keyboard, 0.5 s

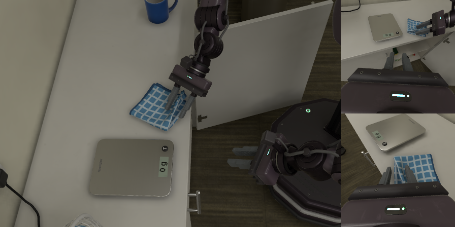R -66 972 646, -50 61 -62, -82 -9 57, 38. L 86 881 441, -72 59 37, 46 0 89, 22. Camera 1734, -7 84 55, 100 8 0

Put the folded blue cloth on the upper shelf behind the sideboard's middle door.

R> f16 L> s1
